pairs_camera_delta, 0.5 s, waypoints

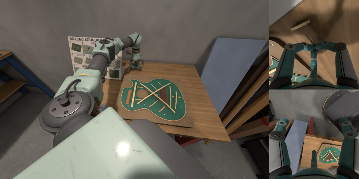R 429 251 187, 0 64 77, -91 -32 27, 142, tips 0 -82 147, 71 41 147, -71 41 147. L 10 -202 820, 0 64 77, 10 -76 64, 4, tips 0 13 133, 7 -5 133, -7 -5 132. Base. Head 45 50. Camera 526, 0 -64 -77

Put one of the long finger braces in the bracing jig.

R: position x=+0 y=+0 z=+0 index index_x=+0 index_y=+0 index_z=+0 middle middle_x=+0 middle_y=+0 middle_z=+0 | L: position x=+4 y=-17 z=-34 rotation rx=-0.1 ry=+1.6 rz=+1.2 grip=-4 thumb thumb_x=+0 thumb_y=-4 thumb_z=-2 index index_x=-2 index_y=+3 index_z=-2 middle middle_x=+3 middle_y=+3 middle_z=-2 | base forward=+0 left=+0 turn_left=+0.0
